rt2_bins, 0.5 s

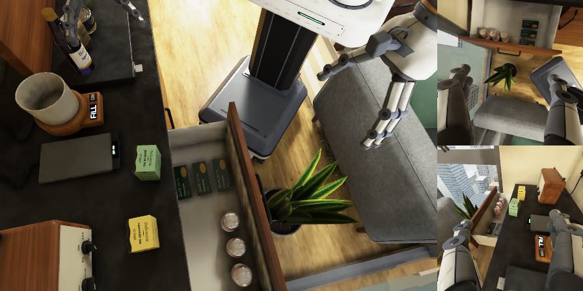R 583 -220 1020, 52 77 -38, 84 -55 3, 126, tips 0 -75 146, 12 74 147, -12 74 147. L 513 286 1075, 30 -10 -95, -62 -78 -11, 126, tips 0 75 145, 12 -74 147, -12 -74 147. Camera 829 211 1416, -35 -18 -92, -54 84 4

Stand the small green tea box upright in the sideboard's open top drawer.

0 135 139 124 119 136 120 15 128 132 128 128 124 128 128 124 128 128 128 128 128 128 128 0 128 128 128 128 128 128 128 128 128
